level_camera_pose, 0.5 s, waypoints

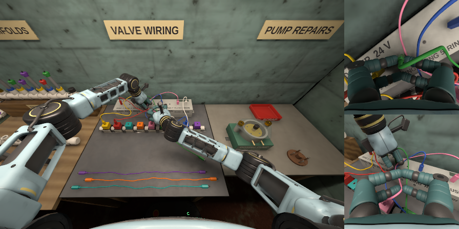R -92 455 440, -45 30 84, 88 0 47, 0, tips 19 -4 110, 19 6 110, -19 8 110, -19 -8 110. L -178 515 533, 11 96 27, 82 7 -56, 5, tips 19 10 105, 19 -12 107, -19 -4 106, -19 4 106. Base. Head 0 49. Camera 591, 0 75 66, 100 0 0
R477614360455530584588500547000t500500500i500500500m500500500r500500500 L455629383511596527582507444005t500500500i500500500m500500500r500500500 B500500500 E500500

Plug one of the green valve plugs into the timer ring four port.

R477614360455531584588500547000t500507495i500490492m500489492r500511492 L455631383510596526582506443000t500485488i500524475m500519477r500480477
